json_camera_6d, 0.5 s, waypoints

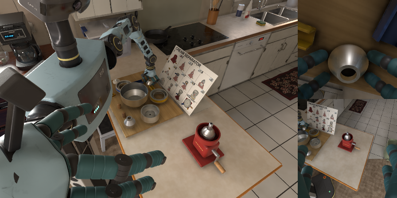R -50 58 235, 55 -7 83, 78 40 -48, 112, tips 19 -66 131, 19 66 131, -19 66 131, -19 -66 131. L 11 -123 1363, 0 72 69, -75 -46 48, 50, tips 19 33 116, 19 -33 116, -19 -33 116, -19 33 116. Base. Camera 864, 0 -72 -69
{"right": {"position": [-0.050, 0.058, 0.235], "rotation": [0.302, -0.914, -0.272, 0.778, 0.401, -0.484], "gripper": 0.112, "thumb": [0.019, -0.066, 0.131], "index": [0.019, 0.066, 0.131], "middle": [-0.019, 0.066, 0.131], "ring": [-0.019, -0.066, 0.131]}, "left": {"position": [0.011, -0.123, 1.363], "rotation": [-0.666, 0.516, -0.538, -0.746, -0.458, 0.484], "gripper": 0.050, "thumb": [0.019, 0.033, 0.116], "index": [0.019, -0.033, 0.116], "middle": [-0.019, -0.033, 0.116], "ring": [-0.019, 0.033, 0.116]}, "base": [0.000, 0.000, 0.000]}

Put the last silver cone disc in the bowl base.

{"right": {"position": [-0.049, 0.056, 0.236], "rotation": [0.303, -0.913, -0.272, 0.778, 0.402, -0.483], "gripper": 0.112, "thumb": [0.019, -0.066, 0.131], "index": [0.019, 0.066, 0.131], "middle": [-0.019, 0.066, 0.131], "ring": [-0.019, -0.066, 0.131]}, "left": {"position": [0.010, -0.118, 1.368], "rotation": [-0.667, 0.516, -0.538, -0.745, -0.457, 0.485], "gripper": 0.024, "thumb": [0.019, 0.025, 0.111], "index": [0.019, -0.023, 0.111], "middle": [-0.019, -0.023, 0.111], "ring": [-0.019, 0.023, 0.111]}, "base": [0.000, 0.000, 0.000]}
